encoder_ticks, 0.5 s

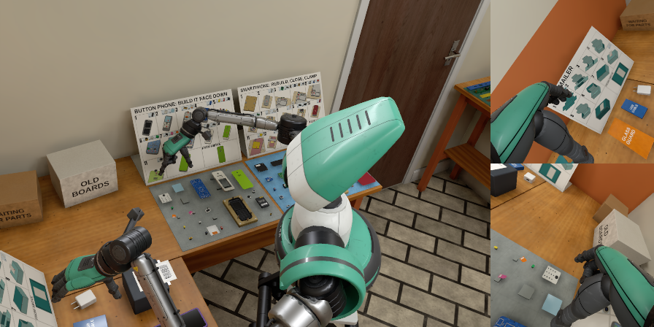R joints 22 72 -17 85 99 -64 -37, 481 -430 945, -7 10 -99, 83 55 0, 72, tips 15 -12 123, 15 106 124, 6 43 75, -10 40 66, -21 39 60. L joints 69 48 -28 103 55 -103 29, 530 277 1194, 0 0 -100, -100 0 0, 96, tips 15 12 123, 21 -106 124, 4 -106 125, -13 -107 122, -28 -104 102. Torso joints 307. Base. Camera 237 854 2098, 0 -76 -64, -99 -9 11
2294,2862,1859,3020,3174,1325,1632,72,15,-12,123,15,106,124,6,43,75,-10,40,66,-21,39,60,2830,2592,1725,3217,2676,872,2380,96,15,12,123,21,-106,124,4,-106,125,-13,-107,122,-28,-104,102,307,0,0,2048

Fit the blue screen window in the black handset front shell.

2267,2819,1849,2960,3167,1357,1562,51,15,3,124,15,90,125,6,43,75,-10,40,66,-21,39,60,2830,2592,1724,3216,2676,872,2380,96,15,12,123,21,-106,124,4,-106,125,-13,-107,122,-28,-104,102,307,0,0,2048
